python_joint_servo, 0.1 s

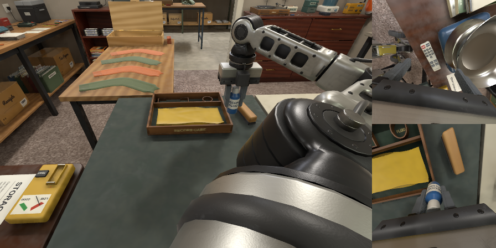R joints 106 117 -92 106 87 -104 46, 206 -569 106, 0 0 -100, -84 -55 0, 33. L joints 99 66 -71 132 104 -104 -22, 327 234 192, 14 -1 -99, 99 0 14, 110. Torso joints 306. Base. Head -59 39. Camera 84 -73 410, 40 -67 -63, -86 -52 0
right.servo_j([1.843, 2.048, -1.598, 1.858, 1.512, -1.814, 0.794])
right.gripper.move(0.033)
left.servo_j([1.722, 1.149, -1.239, 2.299, 1.814, -1.814, -0.387])
left.gripper.move(0.110)
torso.move(0.306)
base.move(0.000, 0.000, 0.000)
head.move(-1.029, 0.680)

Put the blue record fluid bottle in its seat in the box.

right.servo_j([1.819, 2.038, -1.586, 1.845, 1.519, -1.802, 0.792])
right.gripper.move(0.000)
left.servo_j([1.723, 1.148, -1.239, 2.298, 1.815, -1.814, -0.387])
base.move(0.000, 0.000, -0.001)
